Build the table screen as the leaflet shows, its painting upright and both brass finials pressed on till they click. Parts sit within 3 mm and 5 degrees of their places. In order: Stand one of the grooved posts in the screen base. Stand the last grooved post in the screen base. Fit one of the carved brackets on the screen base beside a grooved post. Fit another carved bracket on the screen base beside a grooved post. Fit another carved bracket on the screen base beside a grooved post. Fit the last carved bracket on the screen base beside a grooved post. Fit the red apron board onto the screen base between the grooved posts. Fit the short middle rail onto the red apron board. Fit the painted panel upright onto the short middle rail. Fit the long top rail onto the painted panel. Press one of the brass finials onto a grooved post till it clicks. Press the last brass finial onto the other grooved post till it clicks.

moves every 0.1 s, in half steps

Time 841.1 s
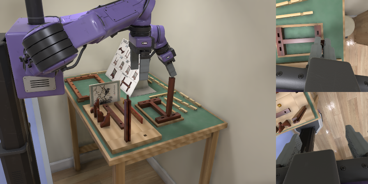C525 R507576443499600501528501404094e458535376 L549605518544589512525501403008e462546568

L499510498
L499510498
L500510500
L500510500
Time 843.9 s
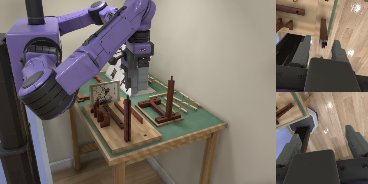C525 R505575424499600501528501404094e455559369 L499604470501600500546500411046e461539545

L480500477
L492500491498500501500
hold
hold
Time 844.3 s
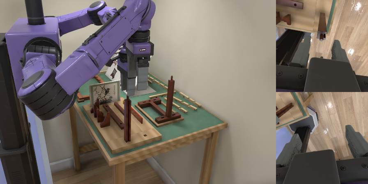C525 R505575424499600501528501404094e455559369 L496605467500600500547500411046e461539543

hold
hold
hold
R500500500 L500516500
L500534500
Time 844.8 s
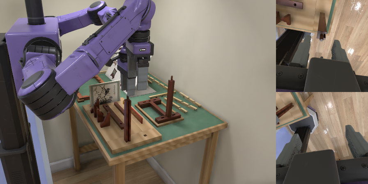C525 R505575424499600501528501404094e455559369 L496605467500600500547500411046e461540543

L500552500
L498558501e508528501
L498554501e508528501
L498544501e507524499
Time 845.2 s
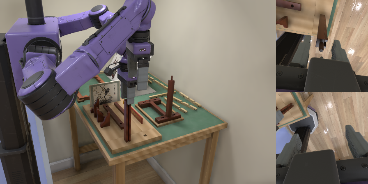C525 R505575424499600501528501404094e455559369 L496615467500600500547500411046e462544543

L498524501
hold
hold
L500500500
hold
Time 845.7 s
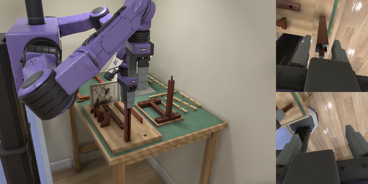C525 R505575424499600501528501404094e455559369 L496618467500600500546500411046e462546543

L500500500500500500460
L500500500500500500460
L498500501500500500466
hold
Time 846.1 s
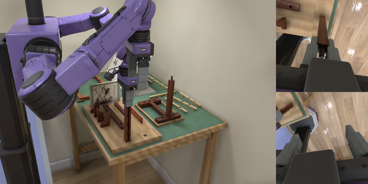C525 R505575424499600501528501404094e455559369 L496618467500600500546500411022e462546543

L498496501
L500480500
L500462500
L501458504
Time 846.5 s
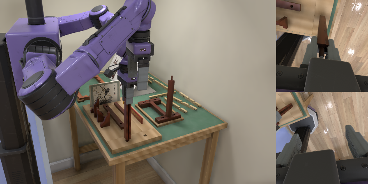C525 R505575424499600501528501404094e455559369 L496614467500600500546500411022e462544543

L501462510
L507470529e500488527
L512474550e503490546
L524476580e503490567
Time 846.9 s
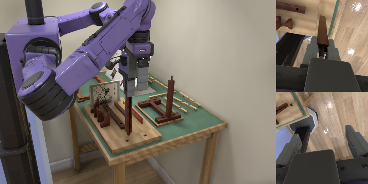C525 R505575423499600501528501404094e455560369 L498609473500600500546499411022e462541547

L530476601e497486585
L533476617e494488590
L533478623e488490593
L534480624e484496591
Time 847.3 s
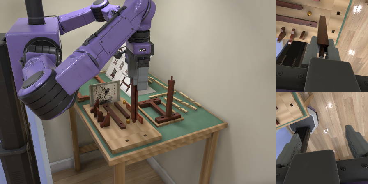C525 R505575424499600501528501404094e455560369 L504605493500600499546499411021e461539563

L536484623e482500585
L537488622e479504579
L537492622e478508572
L540500622e479514567
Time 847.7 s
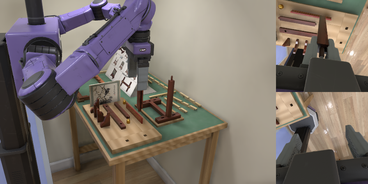C525 R505576424499600501528501404094e455560369 L511602515500600499546499411021e457539579

L543508619e480520560
L543516616e482524553
L542522615e486530547
L539522615
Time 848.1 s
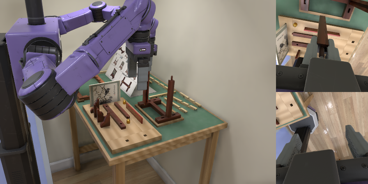C525 R505575424499600501528501404094e455560369 L518605534500600499546499411021e454544589

L536522614
L531518608
L526518597e485522529
L519512574e490522522
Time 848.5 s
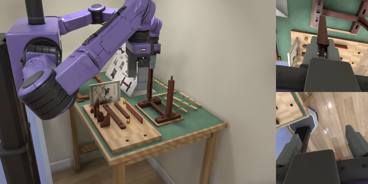C525 R505575424499600501528501404094e455560369 L524609556500600499546499411021e451547596

L512508548e493514514
L507504526
hold
hold
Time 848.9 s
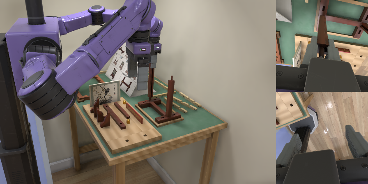C525 R505575424499600501528501404094e455559369 L525610560500600500546500411021e450549597

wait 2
L499500498
L497504497
L496508498
L497510500
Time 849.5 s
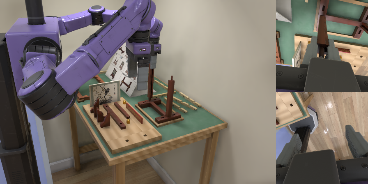C525 R505575424499600501528501404094e455559369 L525611560500600500547500411021e450550597

L498512501
L498512501
L498514501
L500512500
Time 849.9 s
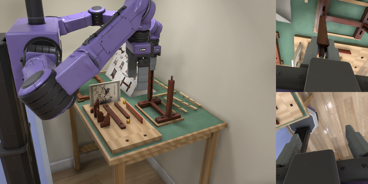C525 R505575424499600501528501404094e455559369 L525613560500600500546500411021e450550598

L500512500
L500512500
L500512500
L499514498
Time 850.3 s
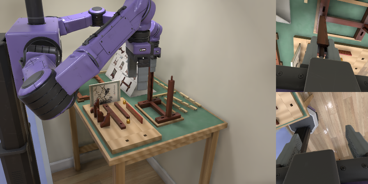C525 R505575424499600501528501404094e455559369 L525616560500600500546500411021e450551598

L499510498
hold
hold
L498504501500500500514
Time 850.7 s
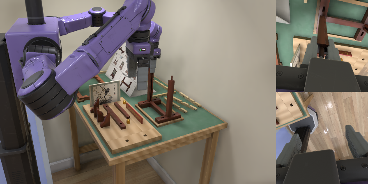C525 R505575424499600501528501404094e455559369 L525617560500600500546500411021e450552598

L500504500500500500513
hold
L500500500
L498496501
L498484501
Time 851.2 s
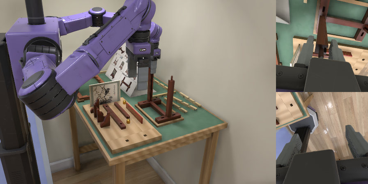C525 R505575424499600501528501404094e455559369 L525617560500600500546500411034e450552598

L498474501e498496501
L489476496
L476490491
L456504480
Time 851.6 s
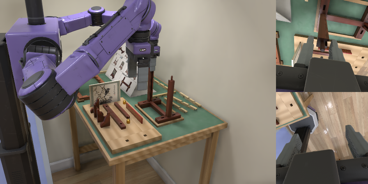C525 R505575424499600501528501404094e455559369 L524614560500600500547500411034e449551599

L437516470
L416526462e470494532
L406532457502500499500e467500535
L401538454502500496500e467506535
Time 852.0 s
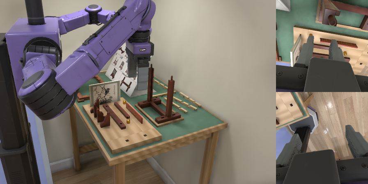C525 R505575424499600501528501404094e455559369 L510618553501600500547500411034e443549604

L398540454505500493500e471502528
L398542454503500492500e477502520
L400544455505500490500e482502516
L400546455505500490500e491504508
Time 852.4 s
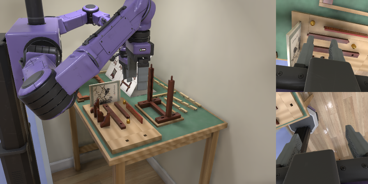C525 R505575424499600501528501404094e455559369 L492625545507600503547500412034e439550609

L398550454505500490500e500508503
L400552455505500490500e510508494
L400554455505500490500e521510484
L403554452505500490500e535512470
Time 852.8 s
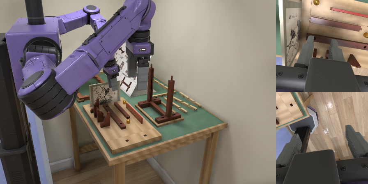C525 R505575424499600501528501404094e455559369 L473635537514599507547500412034e440551608

L406552450503500492500e544518462
L416548449503500495500e553518448
L427542453502500496500e550526448
L447534461e543520452
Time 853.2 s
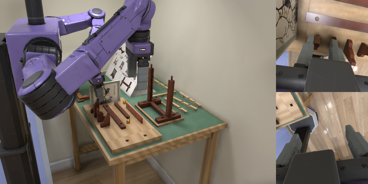C525 R505575424499600501528501404094e455559369 L458644528518598509547500412034e449554600

L464526471e531518462
L480516483e517512477
hold
hold
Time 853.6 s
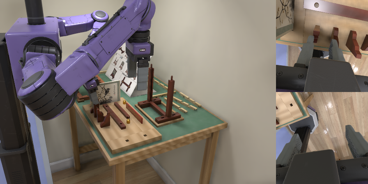C525 R505576424499600501528501404094e455560369 L453647524519598510547500412034e453557594

hold
hold
hold
L491514505
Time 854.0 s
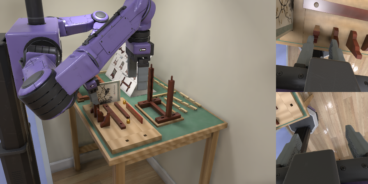C525 R505575424499600501528501404094e455559369 L453647524518598509547500412034e453557595

L482530513
L479542516
L485542513
L491542508e503534500
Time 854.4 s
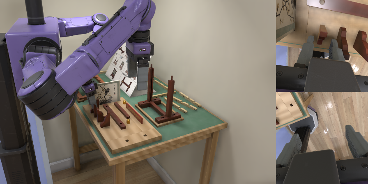C525 R505575424499600501528501404094e455559369 L450653526518598509547500412034e453561595

L497542503e502534496
L500530500e502524499
L500514500e500512500
hold
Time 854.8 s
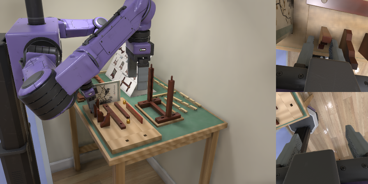C525 R505575424499600501528501404094e455559369 L450659527518598509547500412034e453566595

hold
hold
L500500500500500500466
hold
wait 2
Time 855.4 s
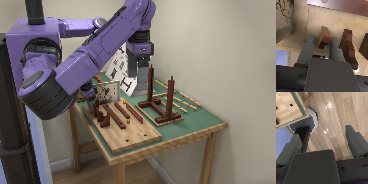C525 R505575424499600501528501404094e455559369 L450659527518598509547500412034e453566595

hold
hold
hold
hold
L500490500
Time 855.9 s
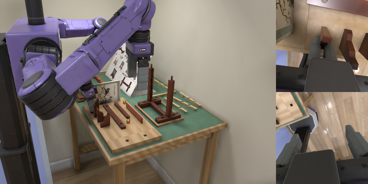C525 R505575424499600501528501404094e455559369 L450659527518598509547500412012e453566595

L498474501
L500464500
L503466503
L515472508
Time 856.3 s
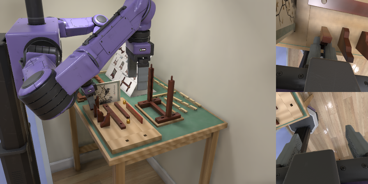C525 R505575424499600501528501404094e455559369 L450655527518598509547499412012e453562596

L533476516e481478524
L556478525e474478534
L578478535e466480540
L596478543e463486540
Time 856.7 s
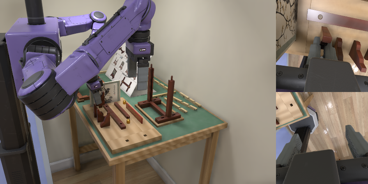C525 R505575424499600501528501404094e455559369 L459650531518598509547500412012e448558601

L603480548e467488535
L607484550e474492525
L608490554e482498516
L610498553e488502513
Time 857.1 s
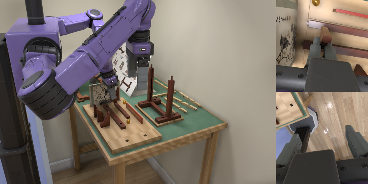C525 R505575424499600501528501404094e455559369 L478647540518598509547500412011e443556606

L609506551e498512504
L609512548e507518496
L610514547e515520487
L606514543e520522483
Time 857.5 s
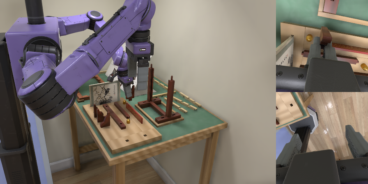C525 R505575424499600501528501404094e455559369 L498648549518598509547500412011e444559606

L594514537e521520479
L576512529e518518484
L552512521e515518484
L532508512
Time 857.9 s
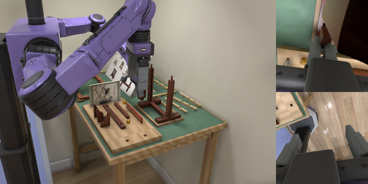C525 R505575424499600501528501404094e455559369 L513651555518598509547500412011e447562603

hold
hold
L500500500
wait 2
L501500502
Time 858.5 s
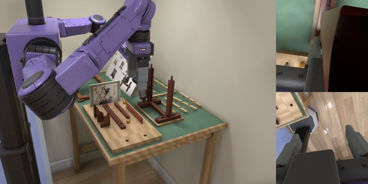C525 R505575424499600501528501404094e455559369 L515651555518598509547500412011e448563602

L506502500
L507506502
L506510500
L503514500
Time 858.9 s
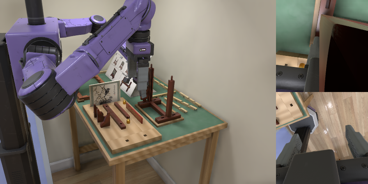C525 R505575424499600501528501404094e455559369 L516653555518598509547500412011e448563601

L499514498
L499512498
L498512501
L500512500
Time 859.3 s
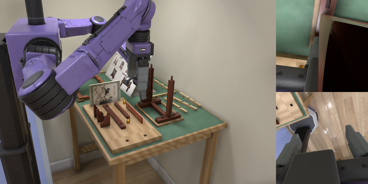C525 R505575424499600501528501404094e455559369 L515655555518598509547500412011e449564601

L500514500
L500512500
L500512500
L500510500
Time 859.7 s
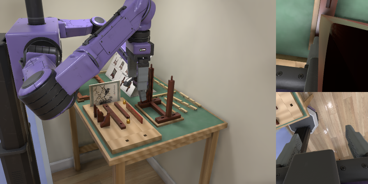C525 R505575424499600501528501404094e455559369 L516657555518598509547500412011e449565600

hold
hold
hold
L500500500
hold
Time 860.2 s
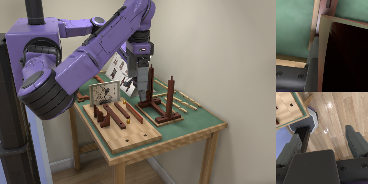C525 R505575424499600501528501404094e455560369 L516657555518598509547500412011e449566600

hold
R500500500
L500500500500500500523
hold
hold
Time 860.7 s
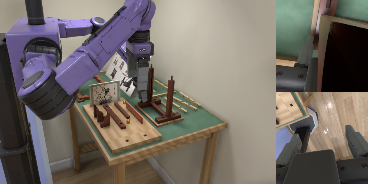C525 R505575424499600501528501404094e455559369 L516658555518598509547500412034e449566600

hold
hold
L497484500
L492466497
L485450489
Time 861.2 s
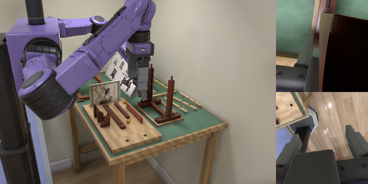C525 R505576424499600501528501404094e455560369 L515654555519598509547500412034e449564601

L476444479
L462444459e492470507
L447450440
L436460421
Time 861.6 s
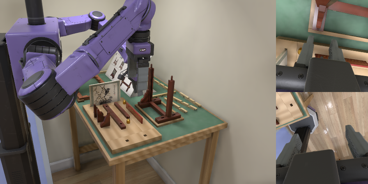C525 R505575424499600501528501404094e455560369 L507644547519598509547499412034e447558602

L428470409
L426478403e525472462
L426484403e528480457
L429490400e533484447
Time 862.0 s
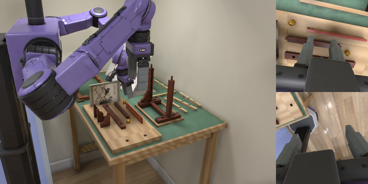C525 R505576424499600501528501404094e455559369 L494640529519598510547500412034e451552596

L430492399e537484436
L429494400e536484432
L424494401e533486426
L423498403e532490419
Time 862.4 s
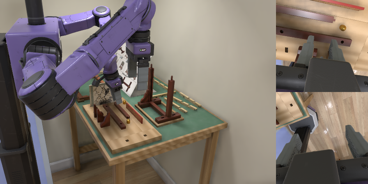C525 R505576424499600500528501404094e455559369 L481639511519598510547500412034e458549583

L424502404e530492413
L429512413e526500414
L440524425e521510421
L457536448e515520439
